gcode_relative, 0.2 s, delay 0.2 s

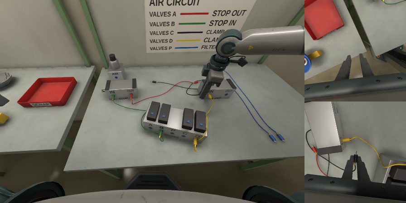R 534 -250 887, 1 1 -100, -97 23 0, 13. L 344 477 1057, 0 0 -100, -24 -97 0, 29. Base. Camera 130 2 1320, 63 1 -77, 2 -100 0

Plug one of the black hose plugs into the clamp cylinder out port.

T1 G91 G1 X-4.6 Y-32.9 Z-0.2 A0.3 B-0.2 C15.1 S0.0
